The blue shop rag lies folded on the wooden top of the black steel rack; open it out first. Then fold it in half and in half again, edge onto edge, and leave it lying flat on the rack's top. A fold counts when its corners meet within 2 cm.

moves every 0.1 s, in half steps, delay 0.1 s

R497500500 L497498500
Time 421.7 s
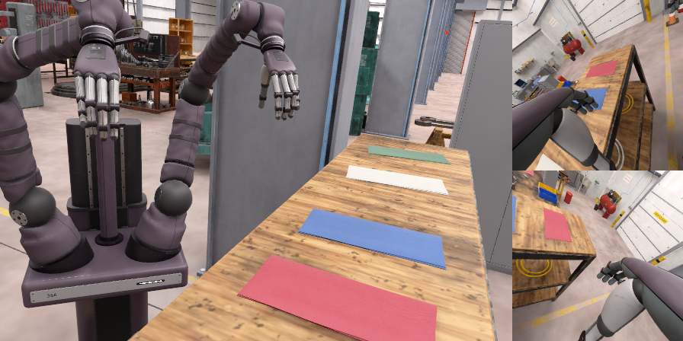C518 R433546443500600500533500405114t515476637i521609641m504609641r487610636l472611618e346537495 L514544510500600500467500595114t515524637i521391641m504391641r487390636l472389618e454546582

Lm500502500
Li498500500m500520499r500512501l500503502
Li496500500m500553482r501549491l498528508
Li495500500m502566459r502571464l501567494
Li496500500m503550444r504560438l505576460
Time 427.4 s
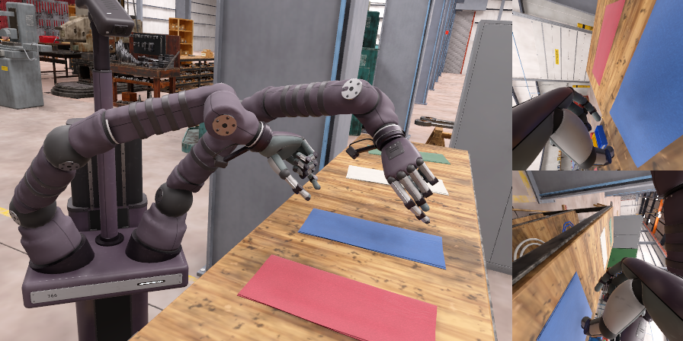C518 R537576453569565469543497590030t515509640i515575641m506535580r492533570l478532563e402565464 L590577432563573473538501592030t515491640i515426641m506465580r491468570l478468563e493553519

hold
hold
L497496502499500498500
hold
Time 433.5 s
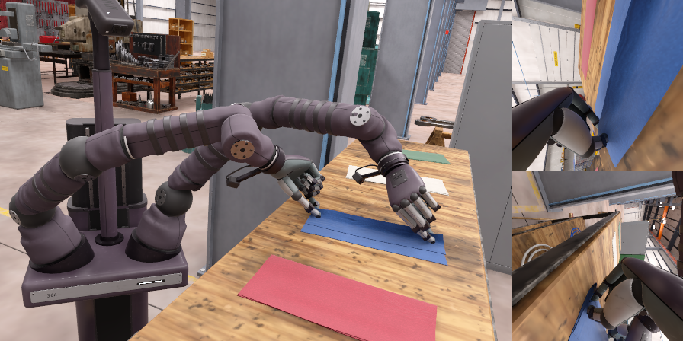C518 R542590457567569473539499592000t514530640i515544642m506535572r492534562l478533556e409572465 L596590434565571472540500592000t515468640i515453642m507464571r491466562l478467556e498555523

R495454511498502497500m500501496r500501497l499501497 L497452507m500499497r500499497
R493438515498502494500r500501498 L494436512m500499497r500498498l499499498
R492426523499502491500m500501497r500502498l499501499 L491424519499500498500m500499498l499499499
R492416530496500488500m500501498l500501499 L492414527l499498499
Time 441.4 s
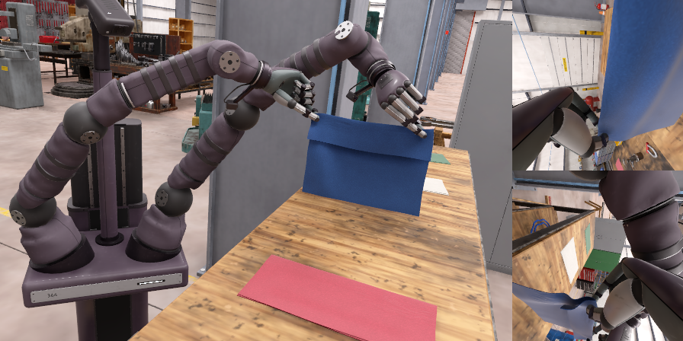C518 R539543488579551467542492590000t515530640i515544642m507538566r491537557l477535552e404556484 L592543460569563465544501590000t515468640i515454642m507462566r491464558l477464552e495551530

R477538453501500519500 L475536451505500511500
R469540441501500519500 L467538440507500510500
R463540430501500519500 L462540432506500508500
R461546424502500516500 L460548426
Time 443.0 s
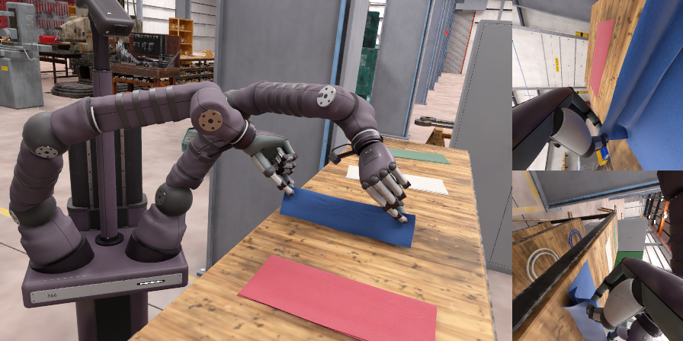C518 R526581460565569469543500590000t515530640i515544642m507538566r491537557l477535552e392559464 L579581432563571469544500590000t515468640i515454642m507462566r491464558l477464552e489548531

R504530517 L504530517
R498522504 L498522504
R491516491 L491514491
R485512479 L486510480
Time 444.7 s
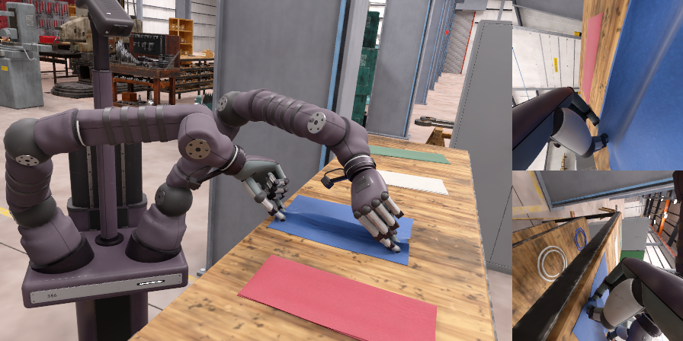C518 R522590450565569469543500590000t515530640i515544642m507538566r491537557l477535552e386561457 L574591422563571469544500590000t515468640i515454642m507462566r491464558l477464552e490549528

R494502495t500489500i499517499m500499504r500496508l501497506 L494498495t501512500i500484499m500501506r500502506l501503506
R494502495t500474499i499531500m500498512r500498508l500498508 L494498495t501528500i499469500m500504510r501504511l500502506
R494500495t500469500i498536500m500498507r500499507l500499507 L494496495t501532500i500471500m500502510l500501506
R494498495t501476499i501531499r500499506l500499505 L494498495t500527499i500478500m500501508r500501506l500501506
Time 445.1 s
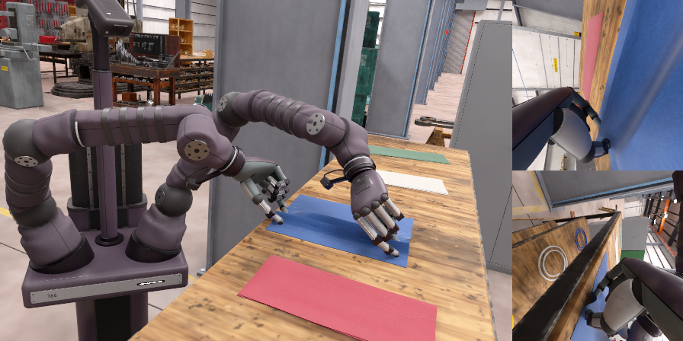C518 R521591449565569469543500590029t515509640i514572641m507536575r491534566l478533560e386561456 L573591421563571469544500590029t515491640i514427641m507466575r492468568l477467558e490549527

R494498495t501487499i502520497m500499504 L494498495t501516497i501491499
R494498495t501497500i502512498 L494496495i500496500r500500501
R494498495t500504501i500493500m500500503 L492496496t500504500i500503500
R494498495t501514501i500479500m500501497r500500496l500501497 L494496495t500490502i501511499m500500498r500500498l500500498
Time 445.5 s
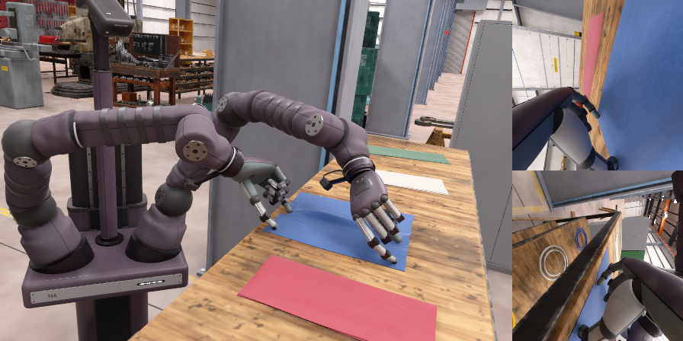C518 R520591448565569469543500590048t515499639i516590639m507535579r491532570l478532562e385562456 L573591420563571469544500590049t516506638i515419641m507465579r491468570l478468563e490549527

R493498493t501521500i501472498m500500496 L494498495t500480502i501518497m500500496r500500496l500500497
R494498495t501518499i501480497m500500496l500500497 L494498495t500496500i500496500m500500501r500500501l500501500
R494498495t501510499i500490499m500500496r500501496l500501497 L494498495t500503500i500499501
R495498496t501501499i500499501m500500496 L494498495t500505500i499487502r500500503l500500502
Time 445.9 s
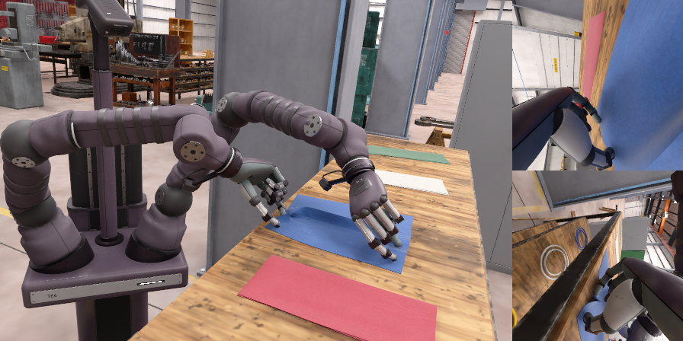C518 R520591446565569469543500590015t515518639i516562637m507535575r491532566l478532559e385562455 L572591419563571469544500590033t515495640i515427640m507465578r491468569l478469561e490549526

R494498495t500497500i499503502m500500496r500501497l500501497 L494496495
R494498495t501500500i499499501m500500496r500501497l500501497 L494496495
R494498495t500500501i499499501m500501497r500501497 L494496495
R494498495t500501500m500501500r500501499 L494498495
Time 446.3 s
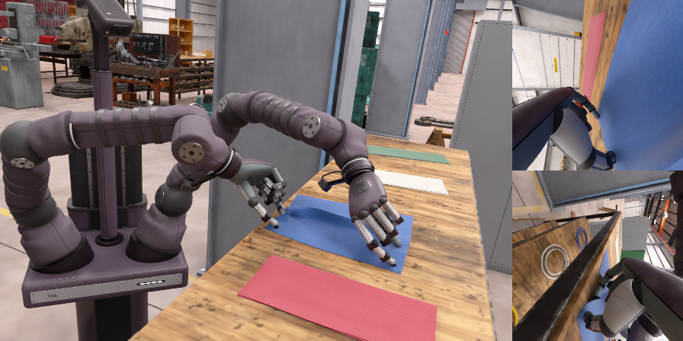C518 R519591445565569469543500590015t515518639i515562639m507535569r491534562l478534555e385562455 L572591417563571469544500590040t515497640i515419641m507465580r491468570l478468563e490549526

R494498495t500501500i500499501m500500503r500500502l500499502 L494498495
R494498495m500500504r500499503l500499503 L491498494
R494498495m500499504r500499504l500499504 L491496494
R493498493m500500504r500499503 L493496493
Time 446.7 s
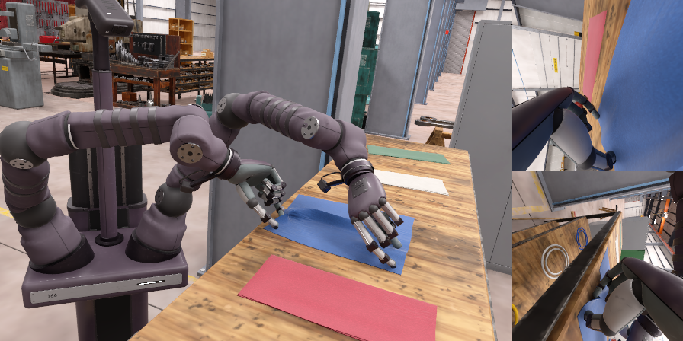C518 R519591444565569469543500590013t515520639i515561640m507536573r491533564l478533557e384562454 L571591416563571469544500590040t515498640i515419641m507465580r491468570l478468563e490549525

R493498493r500499503l500499502 L494496495
R494496495m500500503l500499502 L495496496
R493486497r500500502 L494486499
R496474501m500500502 L496472501
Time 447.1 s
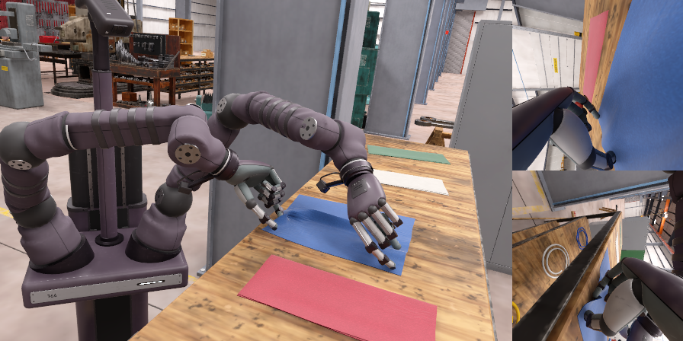C518 R518590443565569469543500590013t515520639i515561640m507535577r491532567l478532560e384562454 L571590415563571469544500590040t515498640i515419641m507465580r491468570l478468563e490550524

R498458504l500500501 L498456504
R501450512501500502500t500496501i500507501m500500503r500499503l500500502 L502448510500500503500
R511450529502500503500t500484501i500519501l500500502 L514450530505500511500
R521460547503500508500t500484500i500519500 L526458550508500519500
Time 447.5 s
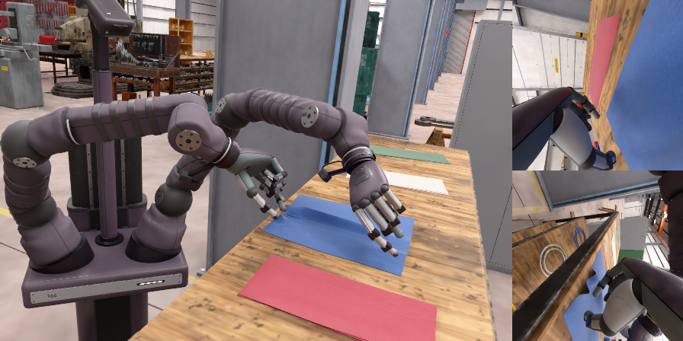C518 R518584443565570469543499590017t515518640i515565640m507535579r491532569l478532562e385562455 L571583416562572469544501590040t515497640i515419641m507465580r491468570l478468563e490550524

R525472556504500509500i500513500 L532470563511500522500
R525482556504500509500 L531480561509500520500
R521490547503500508500t500498500 L523488550509500516500
R514494537 L516494537508500514500
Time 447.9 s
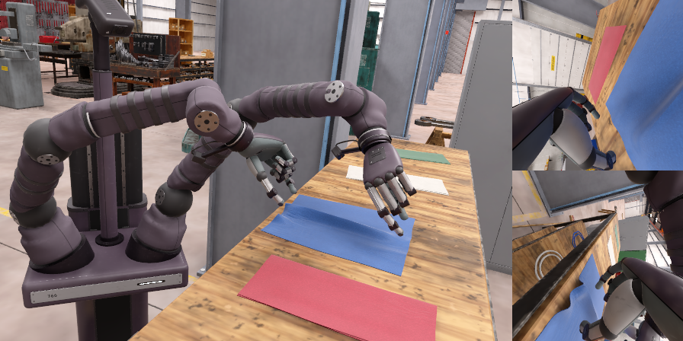C518 R524579454560575471543500590040t515503639i515581641m507535580r491532570l478532562e395562462 L577579427552581474544501590040t515498640i515419641m507465580r491468570l478468563e494553521

R506498523501500502500 L509496523
R500498510
hold
hold
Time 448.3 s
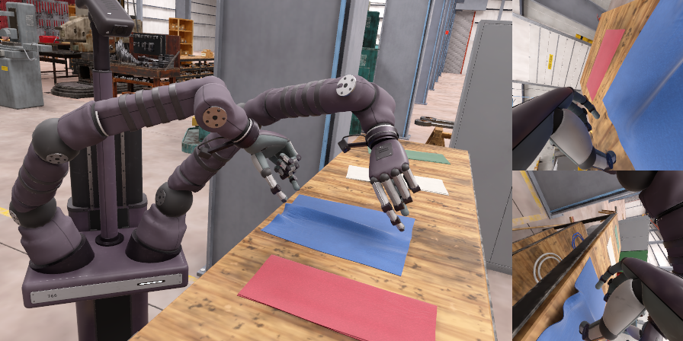C518 R525579457559575472543500590040t515503640i515581641m507535580r491532570l478532562e396562464 L578579430548584475544501590040t515498640i515419641m507465580r491468570l478468563e496555520

hold
R493498493504498499500t500511500i500489500 Lt500494500i500511500
R488500484508494497500t500506500i500494499m500500499r500501499
R483502473511490495500t500503500i500496500m499500500r501500500 Li500506500
R479504471513488494500t500497500i500497499 Lt500501500i500502499
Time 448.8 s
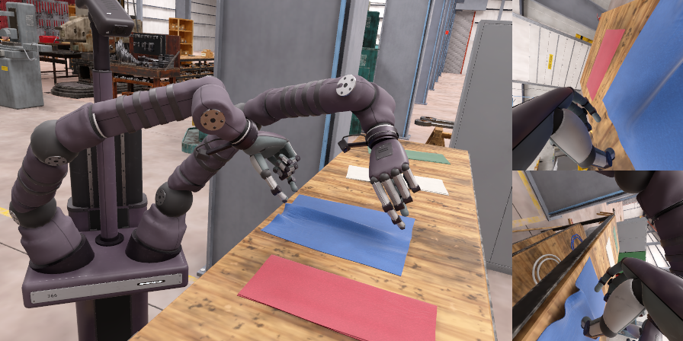C518 R524579455561576475541497591030t515510640i515574640m507535579r491532570l478532562e396562462 L578579430549584476544501590030t515492640i515428641m507465580r491468570l478468563e496555520

R477506467514486492500t501505500i501489498m500500498r500500498l500500498 L497496502t500495500i501507498m500500498r500500498l500500498
R477510467514484492500t500502500i500496500m501500500r499500500l500500501 Lt500499500i500502500m499500500r500501500l500501500
R478514469516484491500t500504500l500500501 Lt500496500r500500501l500500501
R479516473516484491500t499502500r500500501 Lt500497500m500500501r500500501l500500501
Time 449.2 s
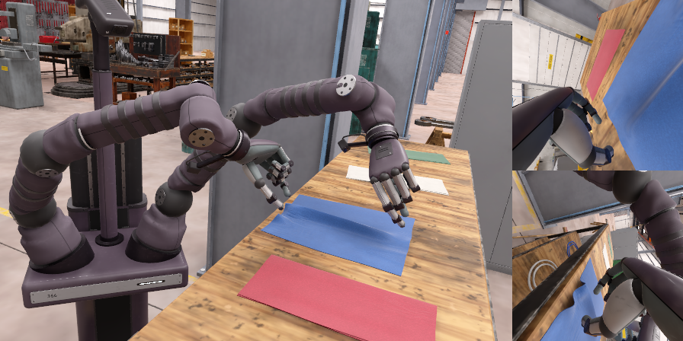C518 R521581449566574488532487594025t515511640i515568640m507535579r491532569l478532562e394567456 L578579430549584476544501590026t515490640i515432640m506465579r491468570l478469562e496555520

R482518478517486493500 Lt501495500i501505499m500500499r500499499l500499499
R486518483513486494500t500504500i500494499m500500499l500500499 Lt500498500i500499500m501500500r500500499l500500499
R489524488511488495500t500501500i500501500m500500501l500499500
R490526492509490496500i500501500 Lm500500501r500500501l500500501
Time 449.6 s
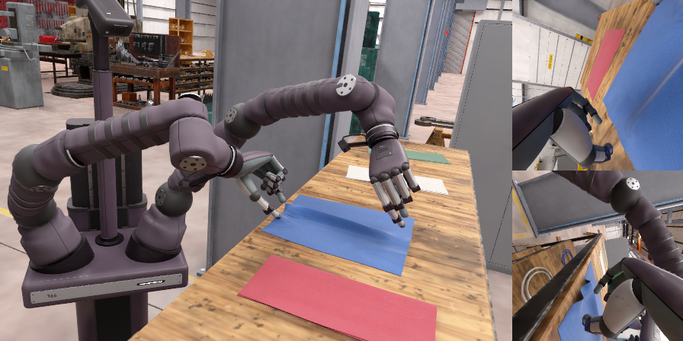C518 R518584446570572500523477595022t515514640i515567640m507535579r491532570l478532562e393573449 L578579430549584476544501590022t515486640i515432640m507465579r491468569l478468562e496555520

R491524494508494497500
R492518496506496498500
R491512491l500501500
R488504484502498499500
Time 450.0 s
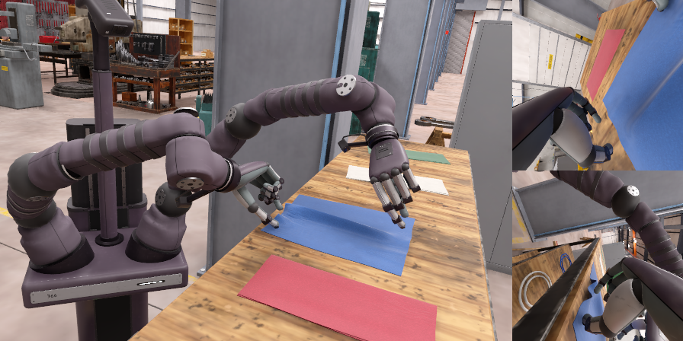C518 R517589445571570507519472594023t514514640i515570640m507535580r491532570l478531563e392577445 L578579430549584476544501590024t515486640i515429641m506465580r491468570l478468563e496555520

R486500476
R484500474
R486500476t501498500
R486496480t502498500
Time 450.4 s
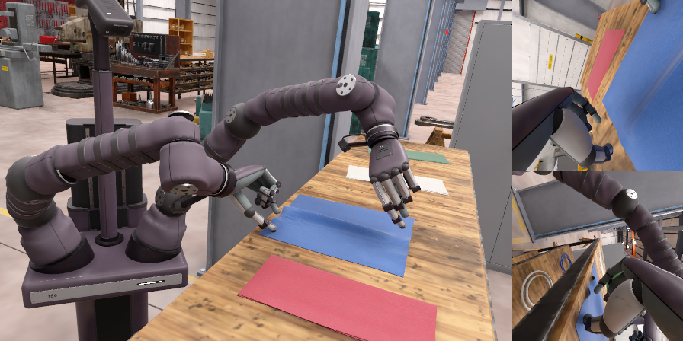C518 R515589440571570507518472594023t514515640i515570640m507535580r491532570l478532563e392578444 L578579430549584476544501590024t515486640i515429641m506465580r491468570l478468563e496555520

R490482490497504502500
R497468500492508503500t502498500
R504460512487512506500
R509464523483516507500t499500500
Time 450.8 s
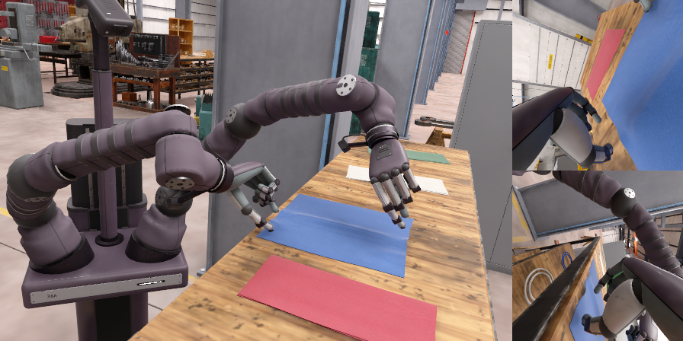C518 R515586438570571503521475594025t516513640i515570640m507535580r491532570l478532563e392577445 L578579430549584476544501590024t515486640i515429641m506465580r491468570l478468563e496555520

R518470539480520509500
R525476556478522511500
R531482571478522511500t500501500
R532488573480520509500
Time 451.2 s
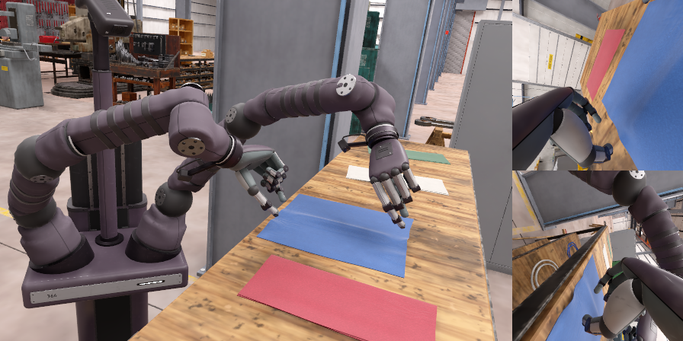C518 R519581446564575484536490593024t515513640i515570640m507535580r491532570l478532563e393566455 L578579430549584476544501590024t515486640i515429641m506465580r491468570l478468563e496555520

R529492565483516507500
R523496550488510504500
R512496531491506501500
hold
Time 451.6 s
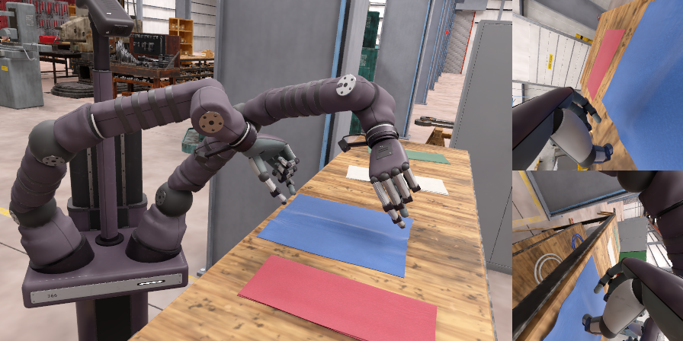C518 R524580455559576472543499590024t515513640i515570640m507535580r491532570l478532563e396562463 L578579430549584476544501590024t515486640i515429641m506465580r491468570l478468563e496555520

hold
hold
hold
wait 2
R499508506500498500500 L496510508501498502500
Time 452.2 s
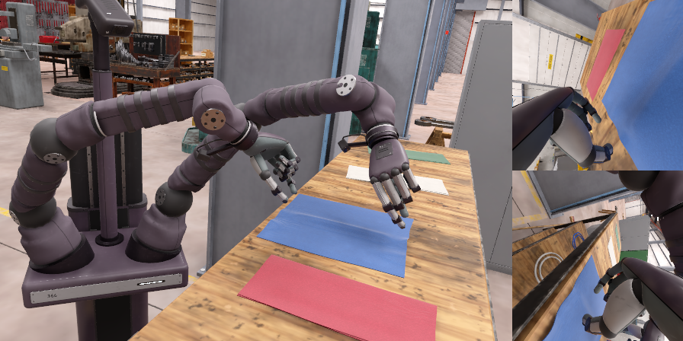C518 R524580456559575472543500590024t515513640i515570640m507535580r491532570l478532563e396562463 L578579430549584476544501590024t515486640i515429641m506465580r491468570l478468563e496555520

R501518509500496500500 L496522515501496502500
R501530509500494500500 L495534518501494502500
R500536507 L496540515
R498536504 L494540509
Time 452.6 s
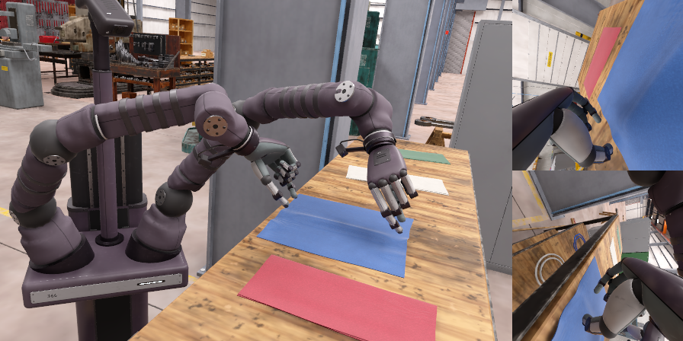C518 R525585457560575473541500591024t515513640i515570640m507535580r491532570l478532563e395563462 L578584433548585477542500591024t515486640i515429641m506465580r491468570l478468563e495553523

R497534502 L496534505
R497526502 L497526502
R497518502 L497518502
R496510501
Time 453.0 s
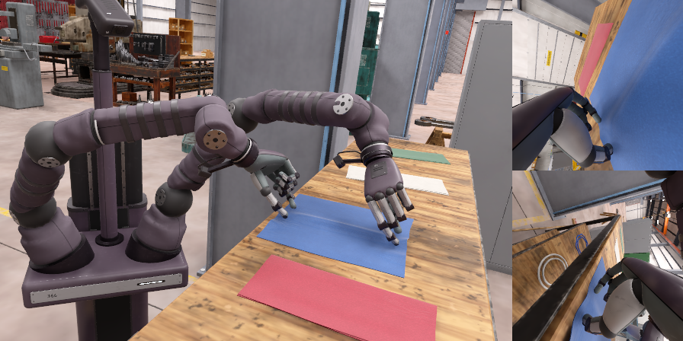C518 R525590457560575473541500591024t515513640i515570640m507535580r491532570l478532563e394563460 L578590433548585478541500591024t515486640i515429641m506465580r491468570l478468563e494552525

hold
hold
R497500502
hold
Rt501499500
Ri500501501 Lt501501500
R497502502
Rt502499500
Rt502500500
R498502501i501501500 Lt502501500
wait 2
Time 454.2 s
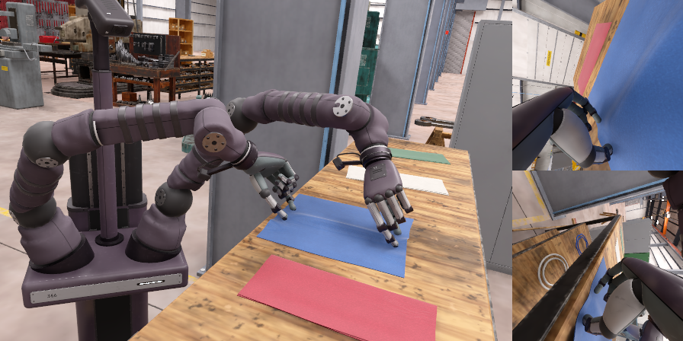C518 R525591457560575473541500591024t515513639i515570641m507535580r491532570l478532563e394563460 L578591433548585478542500591024t515487640i515429641m506465580r491468570l478468563e494552525

Rt501505500i500495500 Lt501495500i500505500
hold
Rt500505500i500495500 Li500506500
Rt500504500i500495500 Lt500496500i500506500
Rt500504500i500495500 Lt500496500i500506500
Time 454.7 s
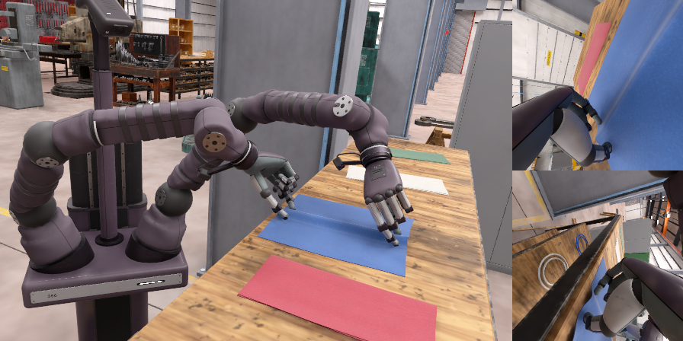C518 R525591457560575473541500591019t514517639i515566641m507535580r491532570l478532563e394563460 L578591433548585478541500591018t515483640i515434641m506465580r491468570l478468563e494552525

Rt501504500i501494500 Lt500496500i500506500
Rt501504500i501494500 Lt501495500i501506500
Rt501504500i501494500 Lt501495500i501506500
Rt500504500i500494500 Lt500495500i500507500
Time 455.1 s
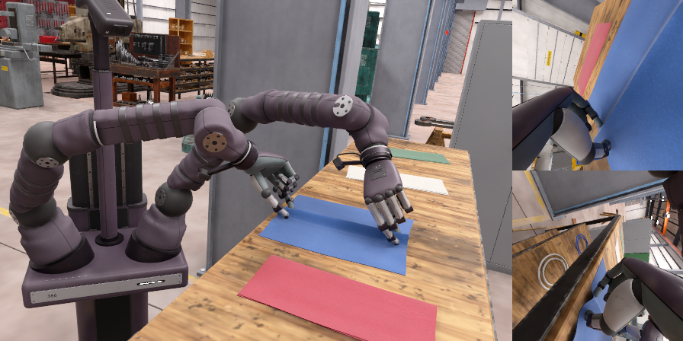C518 R525591457560575473541500591011t514522639i515561641m507535580r491532570l478532563e394563460 L578590433548585477542501591010t515478640i515441641m507465580r491468570l478468563e494552525

Rt500504500i500494500 Lt500495500i500507499
Rt500504500i500494499 L498500501t500495500i500507499
Rt501504500i501493499 Lt500495500i500507500
Rt501505500 Lt501495500i500505500
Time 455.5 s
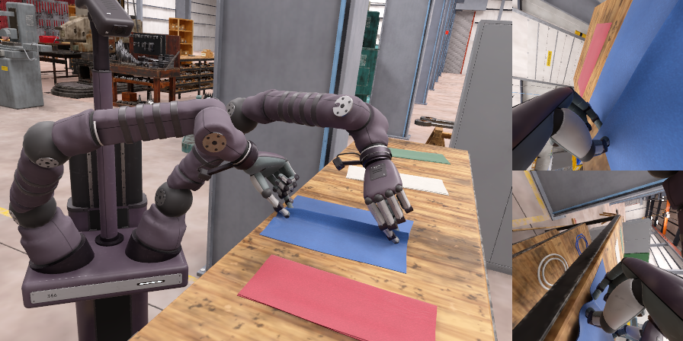C518 R525591457560575473541500591004t514526640i515555641m507535580r491532570l478532563e394563460 L578591433548585478541500591001t514473640i515448641m507465580r491468570l478468563e494552525

Rt501505500i500495500 Lt501495500i500505500
Rt501505500i500495500 Lt501495500i501506500
Rt501505500i500495500 Lt500494500i500506500
Rt501506500i501495500 Lt501493499i501506499
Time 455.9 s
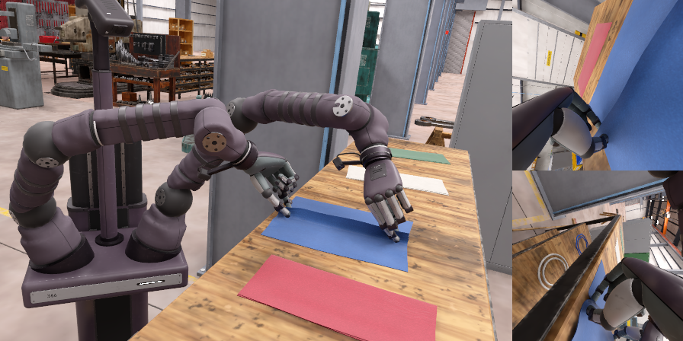C518 R525591457560575473541500591000t514529640i515550641m507535580r491532570l478532563e394563460 L578590433548585477542501591000t515469640i515452642m507465580r491468570l478468563e494552525

Rt501506500i501494500 Lt501495499
Rt501507500i501494500 Lt501487496i502513494m500500498r500500498l500500498
Rt501506498i501495498m499500499 Lt502480493i504520490m500500496r500500496l500500497
Rt502516495i502486493m500500497r500501498l500500498 Lt503475491i505524487
